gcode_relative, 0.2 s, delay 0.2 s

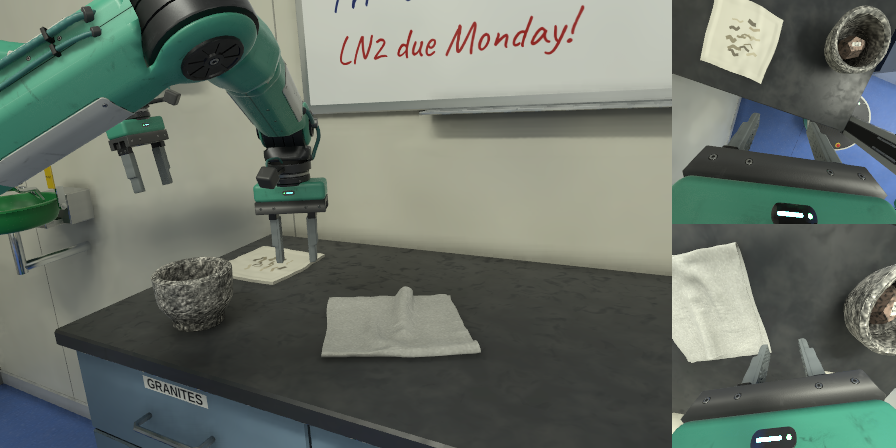R 571 -416 954, -1 0 -100, -45 89 1, 43. L 587 -75 1059, 2 -17 -98, -99 -17 1, 70. Camera -113 -935 1228, 81 52 -26, 52 -85 -8

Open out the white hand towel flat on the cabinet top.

T1 G91 G1 X15.4 Y-24.0 Z-29.4 A0.0 B0.0 C0.0 S32.0
T2 G91 G1 X0.0 Y-0.1 Z0.0
